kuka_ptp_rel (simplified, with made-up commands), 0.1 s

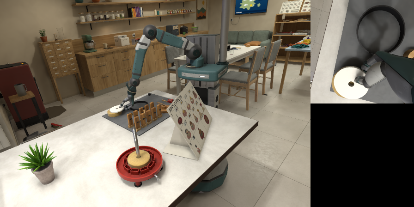R joints 46 55 106 -5 171, 455 -418 48, 67 -55 -50, -43 26 -87, 5, tips 15 31 124, 24 51 126, 8 50 123. Torso joints 729. Base. Camera 1317 580 656, -72 -56 -42, -58 81 -9

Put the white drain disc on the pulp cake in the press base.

GRIP(0.0)
